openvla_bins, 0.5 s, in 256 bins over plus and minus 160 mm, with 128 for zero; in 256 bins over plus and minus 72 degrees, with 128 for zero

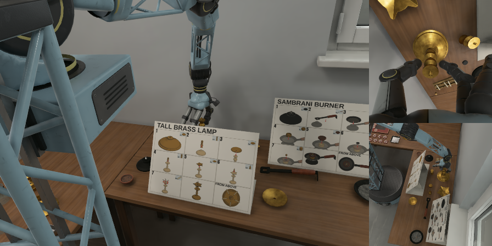R 85 4 1314, 8 86 50, -68 41 -60, 43, tips 0 -34 176, 30 125 157, 0 32 178, -30 125 157. Camera 805, -7 -86 -50

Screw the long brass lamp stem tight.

128 128 128 128 128 128 41 128 136 128 128 128 128 128 120 128 128 128 128
